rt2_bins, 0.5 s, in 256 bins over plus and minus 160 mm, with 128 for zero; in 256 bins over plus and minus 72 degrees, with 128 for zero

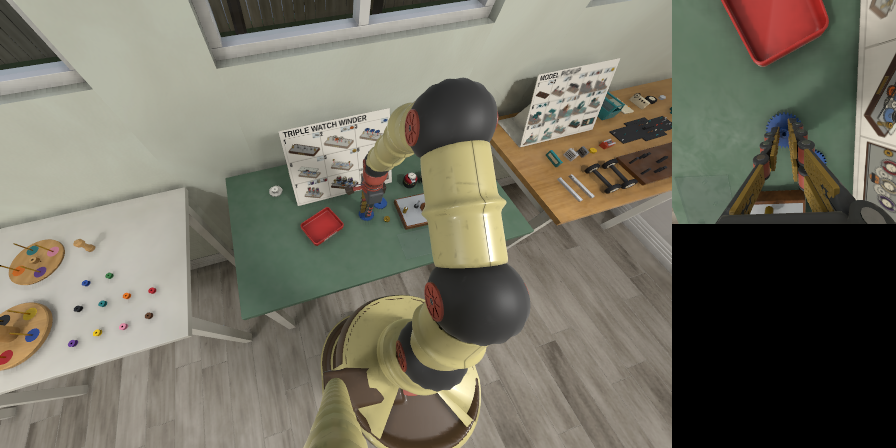R 540 15 34, 0 0 -100, 99 14 0, 13. Base. Camera 43 186 886, 47 -5 -88, -9 -100 0

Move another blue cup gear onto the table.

0 128 126 127 128 128 128 238 128 128 128
